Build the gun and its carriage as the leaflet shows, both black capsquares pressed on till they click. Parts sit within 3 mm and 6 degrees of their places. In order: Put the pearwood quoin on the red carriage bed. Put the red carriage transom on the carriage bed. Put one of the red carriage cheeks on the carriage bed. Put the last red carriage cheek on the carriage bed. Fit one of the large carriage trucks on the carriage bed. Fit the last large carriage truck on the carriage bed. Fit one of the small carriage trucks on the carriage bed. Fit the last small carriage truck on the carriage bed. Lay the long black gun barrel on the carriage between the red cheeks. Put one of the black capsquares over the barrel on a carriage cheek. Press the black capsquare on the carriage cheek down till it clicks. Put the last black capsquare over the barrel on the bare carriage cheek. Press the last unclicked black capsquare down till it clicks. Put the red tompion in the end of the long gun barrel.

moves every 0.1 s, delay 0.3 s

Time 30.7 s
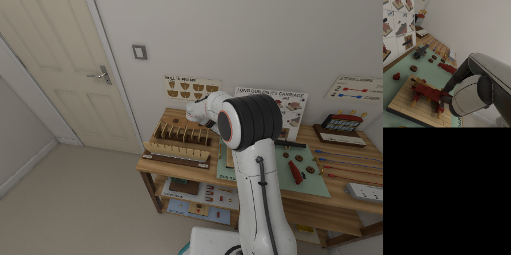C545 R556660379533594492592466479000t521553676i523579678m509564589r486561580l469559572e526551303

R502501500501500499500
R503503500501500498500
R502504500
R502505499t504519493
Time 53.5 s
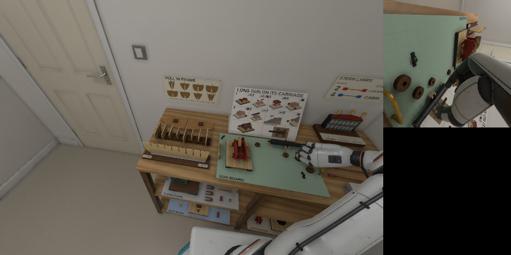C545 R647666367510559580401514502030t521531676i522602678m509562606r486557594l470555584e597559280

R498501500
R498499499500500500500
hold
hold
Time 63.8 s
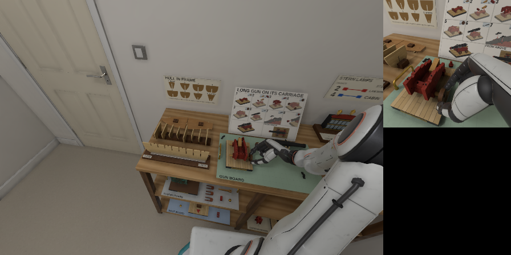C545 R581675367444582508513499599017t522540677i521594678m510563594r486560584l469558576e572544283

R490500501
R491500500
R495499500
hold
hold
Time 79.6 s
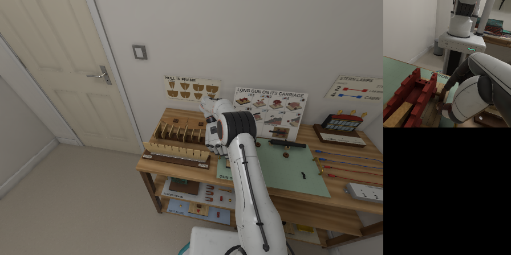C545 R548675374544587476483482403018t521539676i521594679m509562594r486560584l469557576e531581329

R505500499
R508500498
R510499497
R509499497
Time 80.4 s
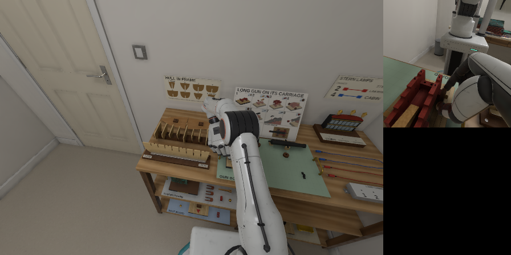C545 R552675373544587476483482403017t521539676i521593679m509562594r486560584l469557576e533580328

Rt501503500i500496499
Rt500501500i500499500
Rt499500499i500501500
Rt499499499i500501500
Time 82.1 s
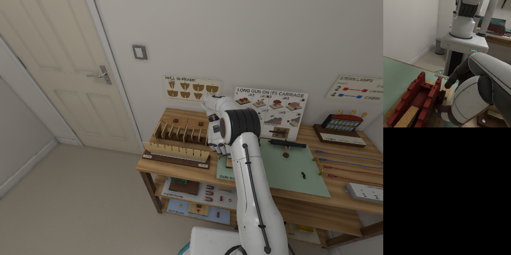C545 R551670374544588480484485402027t522533676i522601678m509562605r486558591l470556582e533576326

R535475504511513525500t500498501i500500501m500500502r500500502l500500501
R544489504511515527500t500502500i500498500m500501500r500500501
R546498504512515526500t500499500i499500500m500500501
R545499504514515525500t500499500
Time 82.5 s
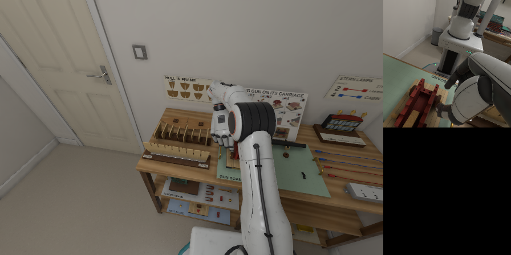C545 R553656377529595489481494402024t522535676i521599678m509562605r486557593l470556584e538565319

R543500502516515524500
R543501502517516523500
R542502501518517521500
R541503501520517520500
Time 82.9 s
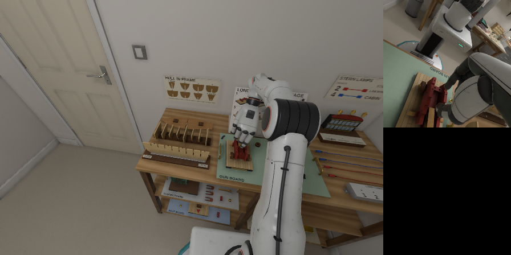C545 R568654380490599505460500408023t522535676i521598678m509561605r486557594l469556584e557561313

R540503500521518518500
R540505500521520516500
R538512501520521515500
R536522502519522515500
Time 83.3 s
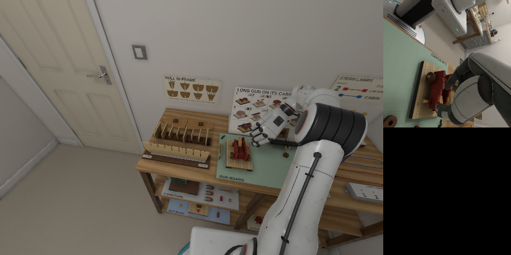C545 R585654383464586536437506422024t521535676i521599678m509561606r486557594l469556584e574560305

R525536505516521514500
R514546508513519512500
R501540511508510508500
R493529512504503503500
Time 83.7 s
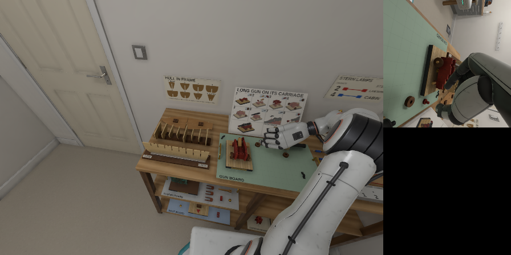C545 R601659386462562569415507448024t521535676i521599678m509561606r486557594l469556584e587562298

R492513508
hold
R498500499500500500500
hold
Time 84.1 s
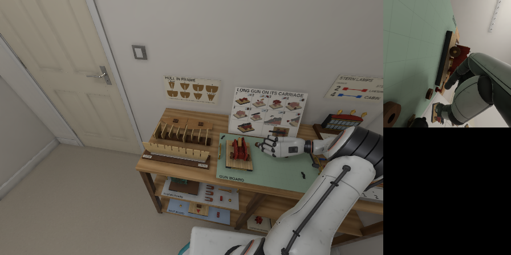C545 R603674391467547582407500463024t522535676i521599678m509561606r486557594l469556584e595573300

hold
R499499499
hold
R499499499
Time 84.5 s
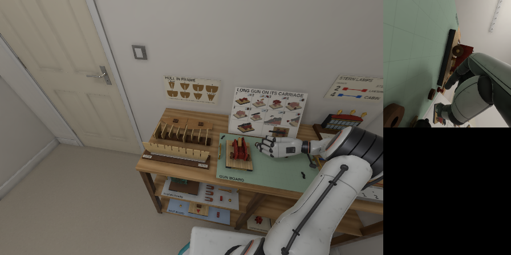C545 R603675392467547582407501463024t522535676i521599678m509561606r486557594l469556584e595573301

R498499499
hold
hold
hold
R497508503500500499500
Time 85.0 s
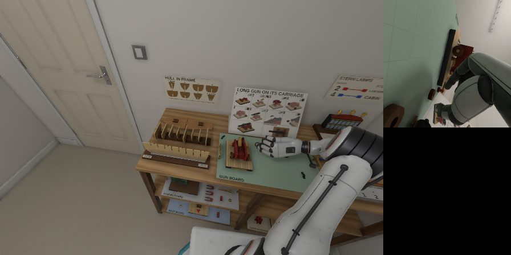C545 R602675392467547582407501463024t522535676i521599678m509561606r486557594l469556584e595573301

R495517508
R495519509
R497514507
R498507503
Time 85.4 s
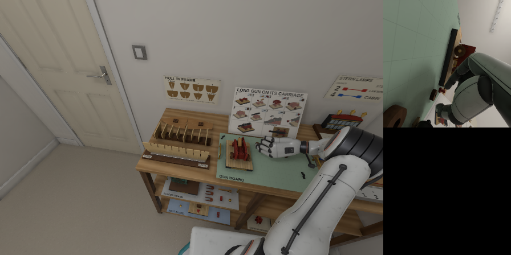C545 R602678393468548582407501462024t522535676i521599678m509561606r486557594l469556584e595574302

R498502500500500499500
hold
hold
hold
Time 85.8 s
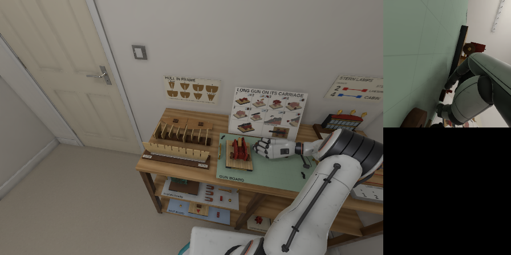C545 R601684396468547582407501463024t521535676i521599678m509561606r486557594l469556584e596579305

R499501499t500502500i500497500
Rt500505500i500495500
Ri500494500
Rt500504500i501493500
Rt500504500i501492499
Rt500504500i501492499
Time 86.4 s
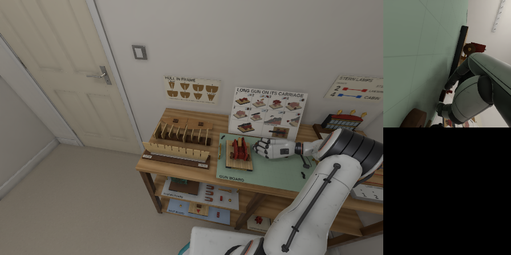C545 R600684396468548582407502462020t521538677i521597678m509561605r486557594l469556584e596578305

Rt500504500i501492499
Rt500504500
R500500499t501500500i501495499
R500499499t501502499i501493498m500501499r500500499
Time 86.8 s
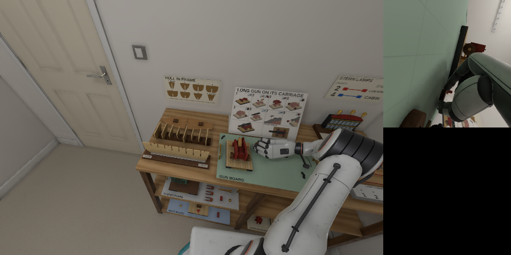C545 R600684396467547582407501462013t521542677i521593679m509561605r486557594l469556584e596578305

R500497499t501506498i502490497m500500496r500500496l501500497
R500494499t501510497i502489497m500500495l501501496
R500491499t501507499i501494499m500500495r500500496l501501496
R499488499t500504499i500496499m500500495r500500496l501501496
R499487499i500496499m500500496r500500496
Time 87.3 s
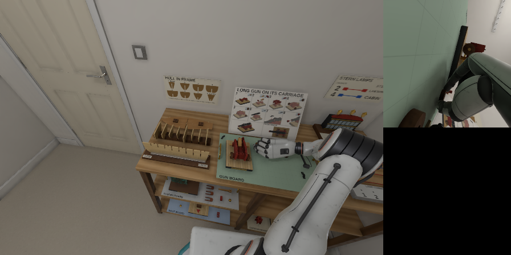C545 R600683396468548582407502462012t521543676i522590678m509562604r486557592l470556583e595578304

R499486500m500500496r500501497l500501497
R499489500r500502498
R499492499
R500497499
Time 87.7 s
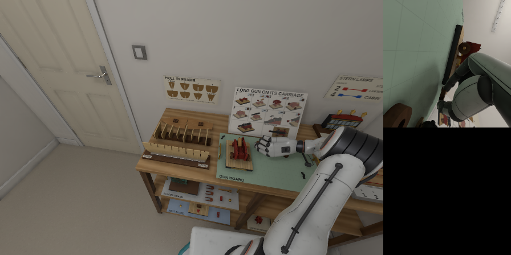C545 R600679396468548582407502463012t521543676i522590678m509562597r486557587l470557578e594575303

hold
hold
R495485500497497498500
R490471500492493496500
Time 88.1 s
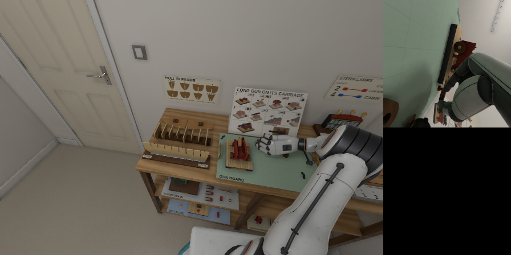C545 R601676396468548582407502463012t521543676i522590678m509562595r486559585l470558576e594573303

R484461501485489492500t501506499i500495499m500501500r499501499
R479459502480485488500t501507499i500494499m500501499r499501498l500500499
R471463504478483485500t501508498i501493498m500501497r499501497l500501498
R466474503478483484500t501508498i501491498m500501496r500501497l500501497
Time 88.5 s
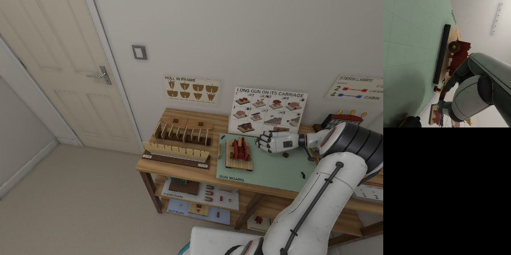C545 R599670396465553577409502458012t521543676i522590678m509562595r486559585l470558576e591570302

R463484503479483483500t501509498i501490498r500501497
R461491502480483482500m500500498r500501498
R460496502481483481500r500501498
R460498501482484479500l500500499
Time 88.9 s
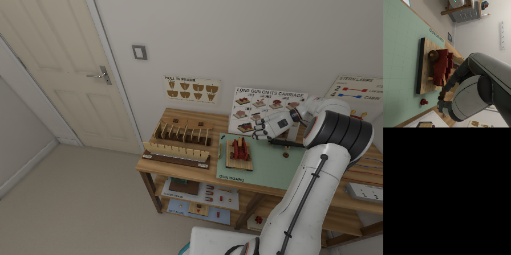C545 R587657395465580548423504437012t522544676i522590678m509563592r485560582l469559574e579566308

R458499501483484478500
R458502500485483477500
R458510499486483476500
R459519499488484475500
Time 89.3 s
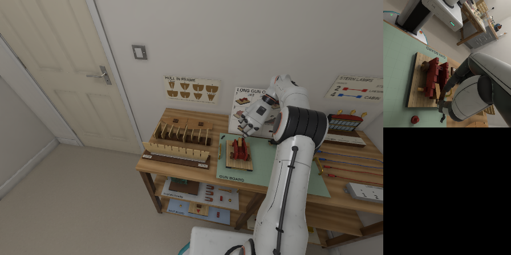C545 R572655394483597516442503418012t522543676i521590679m509563590r486561580l469559573e564570319

R464530499489484475500
R470537498491485476500
R481536498495489482500
R489529498498493489500
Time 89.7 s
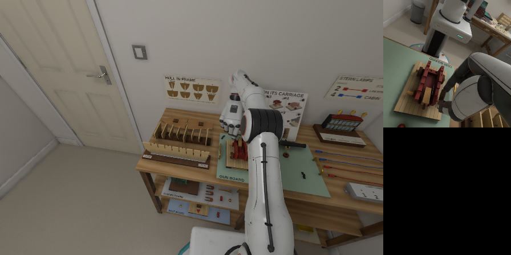C545 R557659394517598496465502406012t522543676i521590679m509563590r486561579l468559572e545578328

R497516498499496495500
hold
R500499499
Rt500507498i501494498m500501499
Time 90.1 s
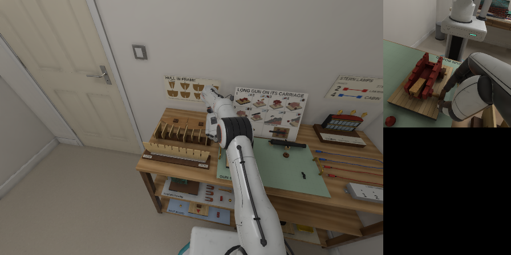C545 R549674393545589492482500402012t522543676i521590679m509563590r486561579l468559572e532590333

Rt500504499i501496499m500500501r500500501l501500501
Rm500499503r500499503l501499503
R501499499m500499504r500499503
R502500499r500499503l501499502
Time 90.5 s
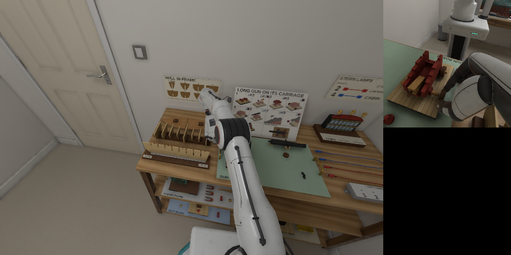C545 R549675393546589492484499401012t522543676i521590678m509564589r486561579l468559572e531591333

hold
Rm499500502l501500501
hold
hold
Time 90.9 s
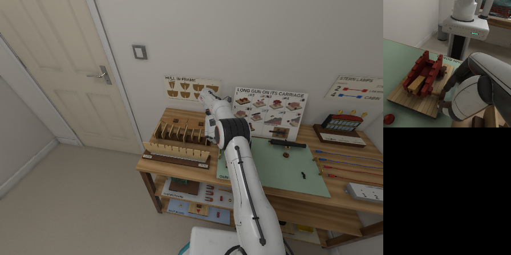C545 R549675393546589492484500401012t521543676i522591679m510563593r486560583l469558575e531591333

R503499498
R505499498500501499500
R506499498
R506500498
hold
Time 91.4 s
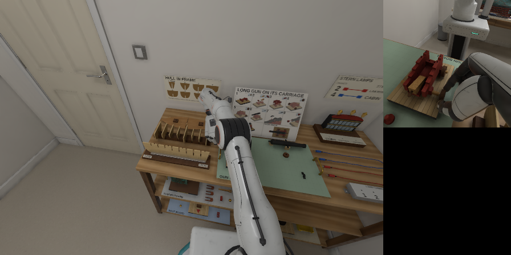C545 R550675393546589492484499401012t521543676i522591679m509562594r486559584l469558576e531591333

hold
hold
R505499498
R509499498
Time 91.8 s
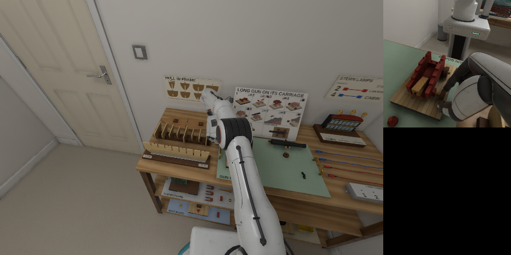C545 R552675393546588492483499401012t521543676i522591679m509562594r486559584l469558576e532591333

R510499497
R508499497
R505499498
hold
